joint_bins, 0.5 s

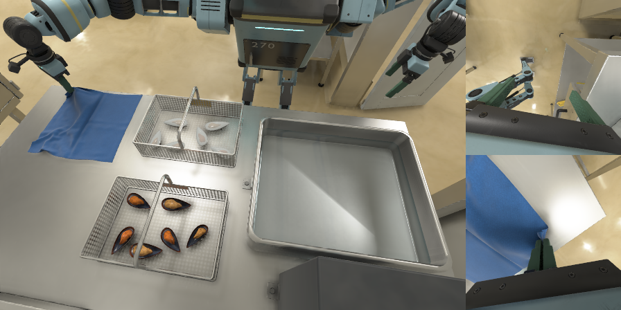R joints -22 110 43 44 107 -90 -3, 441 -741 943, 0 0 -100, -46 -89 0, 3. L joints 76 121 -43 135 -58 77 -82, 265 419 955, -4 -21 -98, 98 -19 0, 110. Torso joints 350. Camera 987 -37 1514, -52 -9 -85, -15 99 -1

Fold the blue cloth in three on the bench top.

126 124 126 124 129 132 151 50 128 128 128 128 128 128 128 255 128
